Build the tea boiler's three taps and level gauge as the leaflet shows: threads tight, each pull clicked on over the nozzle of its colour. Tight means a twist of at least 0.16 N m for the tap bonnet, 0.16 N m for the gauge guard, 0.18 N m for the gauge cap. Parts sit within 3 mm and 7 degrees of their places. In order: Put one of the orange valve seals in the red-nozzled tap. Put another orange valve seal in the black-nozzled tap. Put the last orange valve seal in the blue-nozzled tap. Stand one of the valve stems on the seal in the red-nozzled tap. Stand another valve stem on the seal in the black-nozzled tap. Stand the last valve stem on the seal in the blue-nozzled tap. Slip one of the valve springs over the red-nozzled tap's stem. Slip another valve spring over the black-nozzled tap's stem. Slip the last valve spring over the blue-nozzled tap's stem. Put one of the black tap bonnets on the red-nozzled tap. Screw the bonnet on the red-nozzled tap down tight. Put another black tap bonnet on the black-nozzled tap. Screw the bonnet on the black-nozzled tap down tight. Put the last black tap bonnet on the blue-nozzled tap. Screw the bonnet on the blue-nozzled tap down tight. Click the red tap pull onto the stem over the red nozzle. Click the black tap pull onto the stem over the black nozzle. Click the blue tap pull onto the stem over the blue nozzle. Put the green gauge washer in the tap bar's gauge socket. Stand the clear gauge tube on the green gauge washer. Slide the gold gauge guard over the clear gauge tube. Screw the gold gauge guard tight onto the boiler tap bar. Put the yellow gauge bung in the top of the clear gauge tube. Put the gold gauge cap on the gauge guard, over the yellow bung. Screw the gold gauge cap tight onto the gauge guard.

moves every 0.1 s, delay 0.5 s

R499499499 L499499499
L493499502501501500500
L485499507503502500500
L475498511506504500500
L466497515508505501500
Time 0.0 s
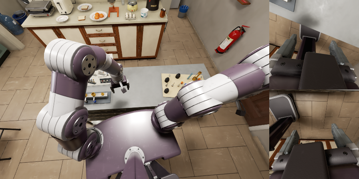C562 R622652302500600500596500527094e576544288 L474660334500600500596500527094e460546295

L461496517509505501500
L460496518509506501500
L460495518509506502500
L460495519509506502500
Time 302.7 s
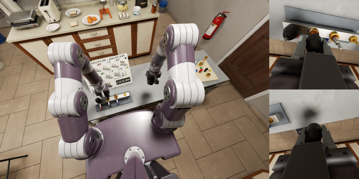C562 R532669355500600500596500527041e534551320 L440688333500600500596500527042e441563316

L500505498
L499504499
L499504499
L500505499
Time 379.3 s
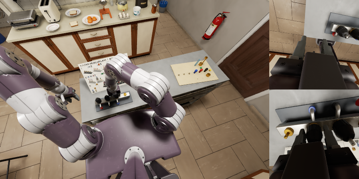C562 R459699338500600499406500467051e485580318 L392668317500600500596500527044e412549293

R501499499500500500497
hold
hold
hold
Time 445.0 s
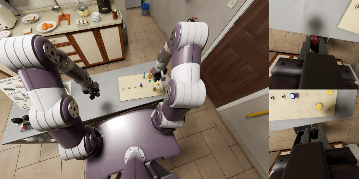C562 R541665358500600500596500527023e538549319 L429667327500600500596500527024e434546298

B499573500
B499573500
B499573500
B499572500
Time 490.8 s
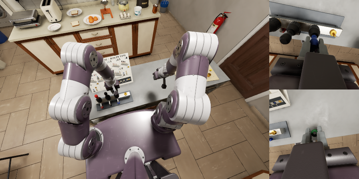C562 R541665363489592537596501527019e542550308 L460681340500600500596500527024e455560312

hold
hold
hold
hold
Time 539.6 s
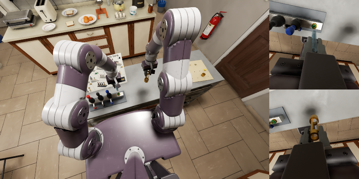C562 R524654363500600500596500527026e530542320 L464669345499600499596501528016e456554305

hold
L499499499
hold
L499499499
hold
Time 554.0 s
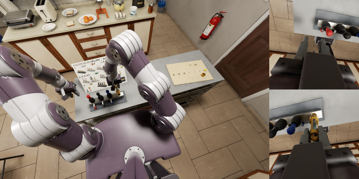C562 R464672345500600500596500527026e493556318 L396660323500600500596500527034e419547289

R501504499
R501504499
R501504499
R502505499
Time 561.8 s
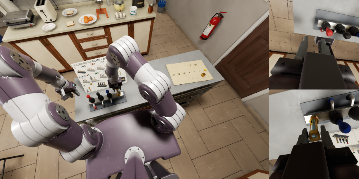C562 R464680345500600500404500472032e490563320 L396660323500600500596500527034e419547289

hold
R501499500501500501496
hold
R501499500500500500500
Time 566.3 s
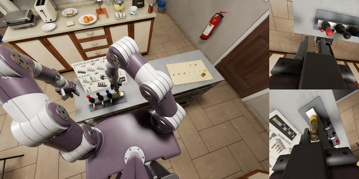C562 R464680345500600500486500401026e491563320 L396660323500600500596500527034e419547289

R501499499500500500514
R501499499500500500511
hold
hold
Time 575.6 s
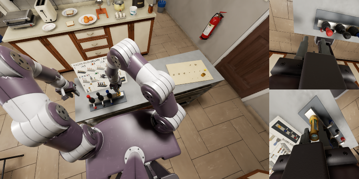C562 R464681345500600500472500404026e491564319 L396660323500600500596500527034e419547289

R501499499500500500511
hold
hold
hold
hold
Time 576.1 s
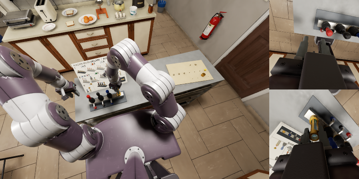C562 R464681345500600500461500408026e491564319 L396660323500600500596500527034e419547289

R501499499501493500500
R501499499501473501500
R502499499500455501500
R502499499500448500500
R501500499500446500500
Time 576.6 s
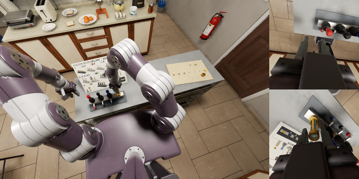C562 R464681345500600499461500408037e491565319 L396660323500600500596500527034e419547289

R501500499500446500500
R502499499500447500500
R502499500500447500500
R502499500500447500500
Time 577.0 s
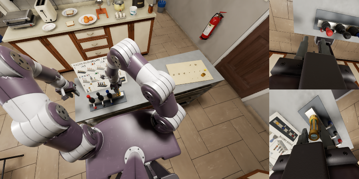C562 R464681345500600500498500400037e492564319 L396660323500600500596500527034e419547289

R501499499500446500500
R501499499500446500500
R501500499500446500500
R501499499500447500500
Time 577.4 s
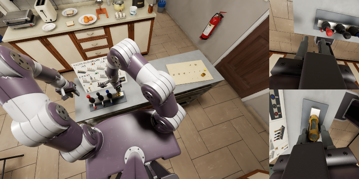C562 R464681345500600500571500430037e492564319 L396660323500600500596500527034e419547289

R501499499500447500500
R501499500500446500500
R501499500500446500500
R501499499501447500500
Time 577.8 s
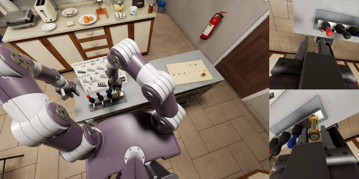C562 R465681345500600500600500504037e492564319 L396660323500600500596500527034e419547289

R501500499501447500500
R501499500500447500500
R502499500500446500500
R502499500500446500500
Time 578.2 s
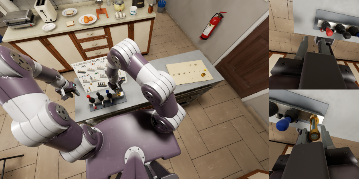C562 R464681345500600500565500576037e492565319 L396660323500600500596500527034e419547289

R501499499500447500500
R501499499500447500500
R501499499500447500500
R501499499500453501500
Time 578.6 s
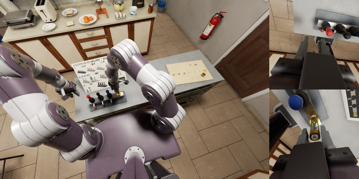C562 R464681345500600500490500599037e492565319 L396660323500600500596500527034e419547289

R501499499500473501500
hold
hold
R501500499500500500497
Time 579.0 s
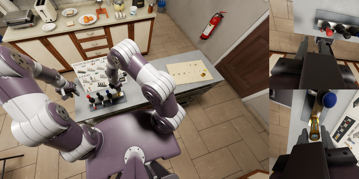C562 R464681345500600500420500561037e492565319 L396660323500600500596500527034e419547289

hold
R501499500500500500497
hold
R502499499500500500497
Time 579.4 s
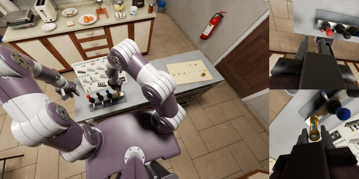C562 R464681345500600500402500521037e492565319 L396660323500600500596500527034e419547289

hold
R501499499501500500497
hold
hold
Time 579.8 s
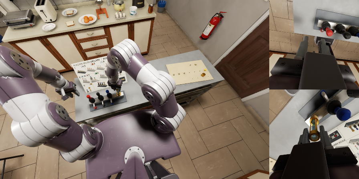C562 R464681345500600500402500521031e492565319 L396660323500600500596500527034e419547289

hold
R501499499500505500500
R501500499500518500500
R501500499500530501500
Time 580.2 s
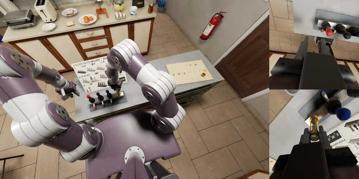C562 R464681345500600500402500521026e492565319 L396660323500600500596500527034e419547289

R501501499500535501500
R502501499500536500500
R502500499500536500500
R502500499500535500500
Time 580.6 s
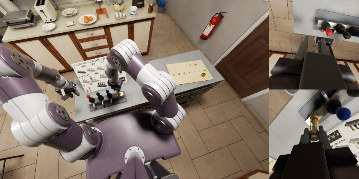C562 R464681345500600500403500523026e492565318 L396660323500600500596500527034e419547289

R502500499500535500500
R502500499500535500500
R502501499500535501500
R502500499500535501500
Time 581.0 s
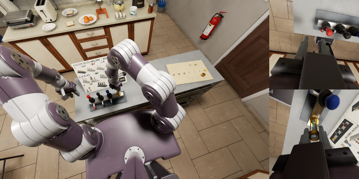C562 R464681345500600500426500567027e492565319 L396660323500600500596500527034e419547289

R502500499500536500500
R502500499500536500500
R502500499500535500500
R502500498500535500500
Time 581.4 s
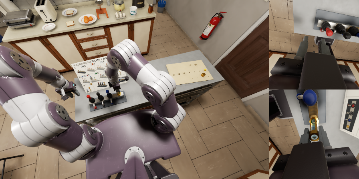C562 R464681345500600500471500596026e492565319 L396660323500600500596500527034e419547289

R501500499500535500500
R501500499500536500500
R501500499500536500500
R501500499500535500500
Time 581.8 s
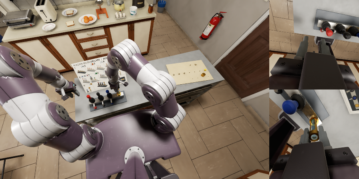C562 R465681345500600500524500597027e492565319 L396660323500600500596500527034e419547289

R501500499500535500500
R501500499500535500500
R501500499500535500500
R501500499500535500500
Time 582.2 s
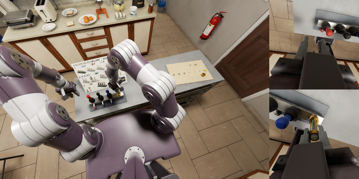C562 R464681345500600500571500571027e492565319 L396660323500600500596500527034e419547289

R501500499500535500500
R501500499500535500500
R501500499500536500500
R501500499501536500500
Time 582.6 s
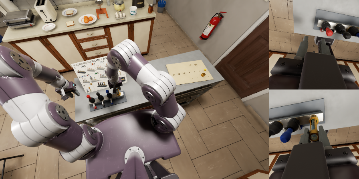C562 R464681345500600500597500524027e492565319 L396660323500600500596500527034e419547289

R501500499501535500500
R501499499500535501500
R502500499500535501500
R502500499500535500500
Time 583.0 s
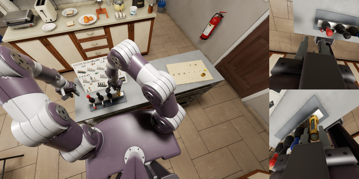C562 R464681345500600500596499471027e492565319 L396660323500600500596500527034e419547289

R502500499500535500500
R502500499500536500500
R502500499500536500500
R502500499500531500500
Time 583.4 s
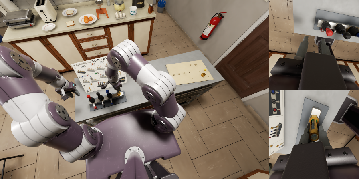C562 R464681345500600500567500426027e492565319 L396660323500600500596500527034e419547289

R502500499500517500500
hold
hold
R501499499500500500508
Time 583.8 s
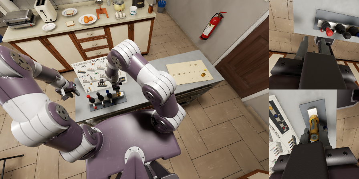C562 R464681345500600500519500402027e492565319 L396660323500600500596500527034e419547289

hold
hold
R501499500
hold
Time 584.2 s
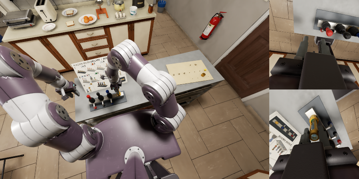C562 R464681345500600500490500401026e492565319 L396660323500600500596500527034e419547289

R502499499
R502499498500494500500
R502499499500475500500
R502499499500458500500
R501499499500452500500
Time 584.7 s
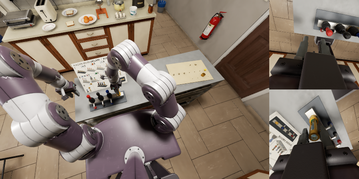C562 R464681345500600500490500401034e492565319 L396660323500600500596500527034e419547289

R501499499500452500500
R501499500500451500500
R502499500500451500500
R502500499499452500500
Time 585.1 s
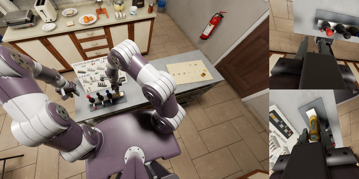C562 R465681345500600500515500401034e492565319 L396660323500600500596500527034e419547289

R501500499499452500500
R501499499500451501500
R501499499500451501500
R501499499500451500500
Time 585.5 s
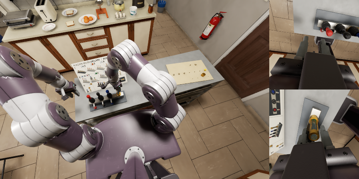C562 R465681345500600500578500438034e492565318 L396660323500600500596500527034e419547289

R502499499500452500500
R501499499500452500500
R501499500500458500500
R501499500500476500500
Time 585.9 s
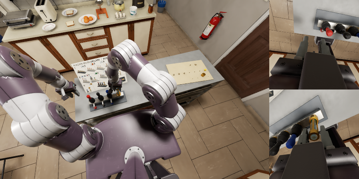C562 R465681345500600500600500507034e492565319 L396660323500600500596500527034e419547289

hold
hold
R502500499500500500497
hold
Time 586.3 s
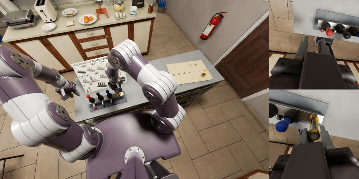C562 R465681345500600500570500572034e492565319 L396660323500600500596500527034e419547289

R501499499500500500497
hold
R501499499501501500497
hold
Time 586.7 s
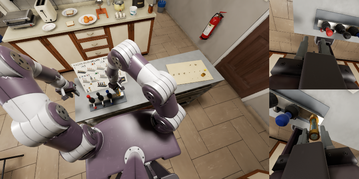C562 R465681345500600499560500580034e492565319 L396660323500600500596500527034e419547289

R501499499500500500497
hold
hold
hold
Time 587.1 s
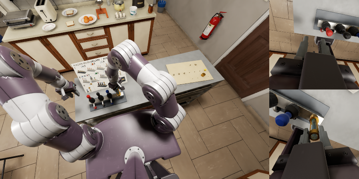C562 R465681345500600500560500580026e492565319 L396660323500600500596500527034e419547289

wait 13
R501499499500502501500
R501499499500507501500
R501499499500513500500
R501499499500515500500
R501499499500515500500
R501499499500515500500
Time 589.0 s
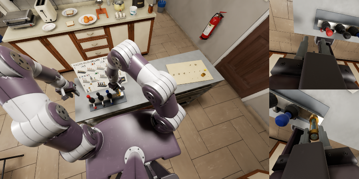C562 R465681345500600500560500580026e492565318 L396660323500600500596500527034e419547289

R501499499500515500500
R502499499500515500500
R502499499500515500500
R502499499500516500500
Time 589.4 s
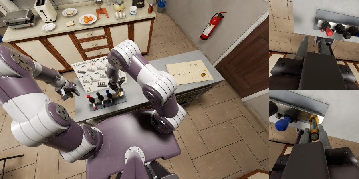C562 R465681345500600500574500567026e492565318 L396660323500600500596500527034e419547289

R501499499500515500500
R501499499500515500500
R502499499500515500500
R502499499500515500500
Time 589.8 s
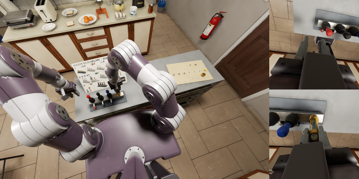C562 R465681345500600500588500548026e492565318 L396660323500600500596500527034e419547289

R502499499500515500500
R501499499500515500500
R501499499500515500500
R501499500500515500500
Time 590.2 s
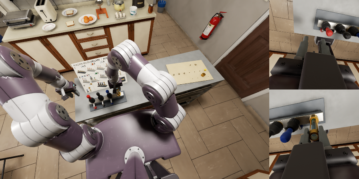C562 R465681345500600500596500527026e492565318 L396660323500600500596500527034e419547289

R501499500500513500500
R501499499500508500500
hold
hold
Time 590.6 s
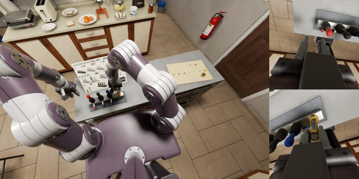C562 R465681344500600500600500504026e492565318 L396660323500600500596500527034e419547289

R501499500501505500500
R501499500501519500500
R501500500500532500500
R501500500500538500500
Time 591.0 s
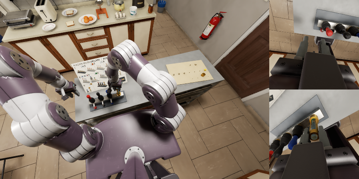C562 R464681345500600499599500488027e492565319 L396660323500600500596500527034e419547289

R501500499500539500500
R501499499500538500500
R501499499500538500500
R502499499500538500500
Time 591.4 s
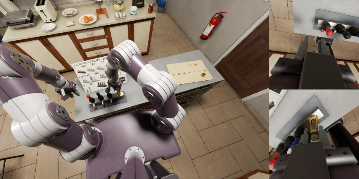C562 R464681345500600500595500470026e492565319 L396660323500600500596500527034e419547289

R502499499500538500500
R502499499500538499500
R502499499500539499500
R501499500500539500500
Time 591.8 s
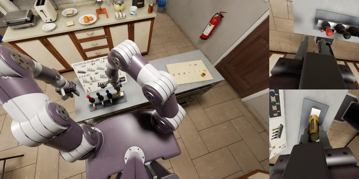C562 R464681345500600500563500422027e492565318 L396660323500600500596500527034e419547289

R501499500500534501500
R501499500500519500500
hold
hold
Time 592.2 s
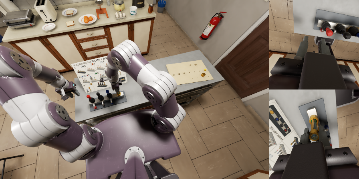C562 R464681345500600500510500401027e492565318 L396660323500600500596500527034e419547289

R501499499500500500516
hold
hold
hold
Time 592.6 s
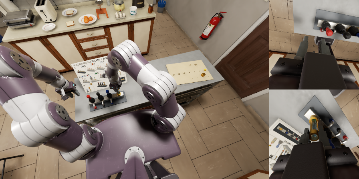C562 R464681345500600499471499404026e492566319 L396660323500600500596500527034e419547289

hold
hold
hold
hold
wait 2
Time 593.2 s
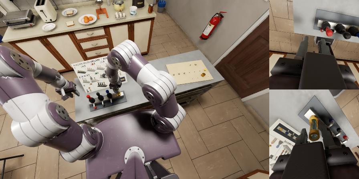C562 R464681345501600499471499404042e492566319 L396660323500600500596500527034e419547289

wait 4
R501499500500496500500
R502499500500485500500
R502500499500474500500
R501500499500470501500
R501499499500470501500
R502499500500470500500
R502499499500469500500
R501499499500470500500
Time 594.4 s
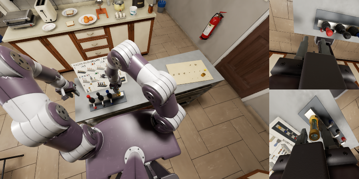C562 R464681345501600499481499402042e492566319 L396660323500600500596500527034e419547289

R501499499500470500500
R501499499500470500500
R502499499500470500500
R502499499500470500500
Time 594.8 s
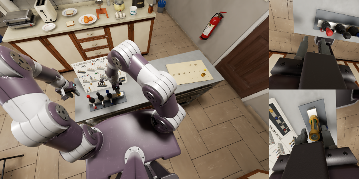C562 R465681345501600499527499404042e492566319 L396660323500600500596500527034e419547289

R501499499500470500500
R501500499500470500500
R501500500500470501500
R501499500500470501500
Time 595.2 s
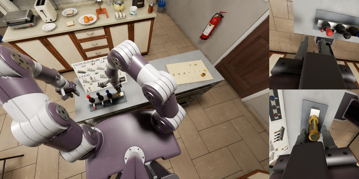C562 R465681345501600500567499426042e492566318 L396660323500600500596500527034e419547289

R501499499500470500500
R501499499500470500500
R501499499500469500500
R502499500500470500500
